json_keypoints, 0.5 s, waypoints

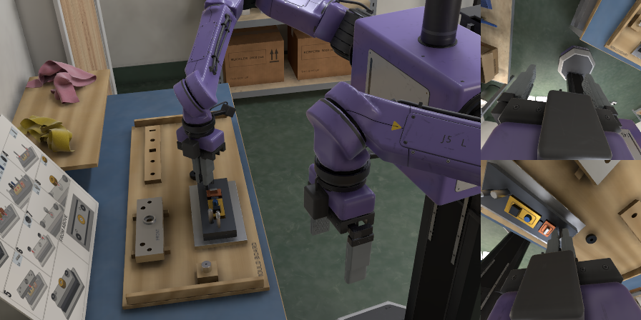R 459 -205 80, 0 0 -100, 60 -80 0, 8. L 401 286 269, 0 0 -100, 0 -100 0, 94. Base. Camera 707 806 837, -26 -78 -57, -94 35 -5
{"right": {"points": [459.6, -204.8, 200.4, 450.8, -193.6, 80.4, 468.0, -216.3, 80.4]}, "left": {"points": [400.9, 286.2, 388.9, 400.9, 229.2, 268.9, 400.9, 343.2, 268.9]}, "base": [0.0, 0.0, 0.000]}

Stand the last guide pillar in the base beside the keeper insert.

{"right": {"points": [460.1, -205.4, 196.3, 439.5, -178.1, 76.3, 480.7, -232.8, 76.4]}, "left": {"points": [401.1, 286.1, 388.8, 401.2, 229.1, 268.8, 401.1, 343.1, 268.8]}, "base": [0.2, 0.0, 0.000]}
